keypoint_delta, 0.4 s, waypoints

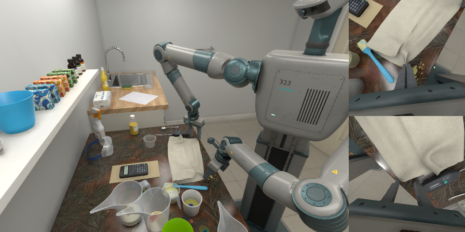R 139 692 1015, 13 98 17, -79 0 61, 50. L 160 692 665, -29 93 24, 65 0 76, 3. Camera 1508, 0 46 89, 100 0 0

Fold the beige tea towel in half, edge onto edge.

R497479497512499491490500508 L499502501504500502498500495
